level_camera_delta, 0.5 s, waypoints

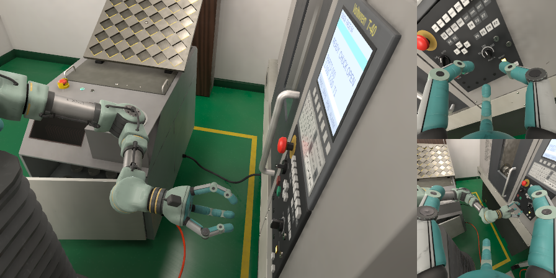R -290 245 267, 53 29 80, 69 40 -60, 142, tips 0 -82 147, 71 41 147, -71 41 147. L 82 534 377, 99 0 -17, -17 4 -99, 49, tips 0 33 147, 28 -16 147, -28 -16 147. Camera 1677, 4 64 77, 100 -7 0

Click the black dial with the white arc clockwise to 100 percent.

R501500500 L496500500500500500501t500500500i500500500m500500500
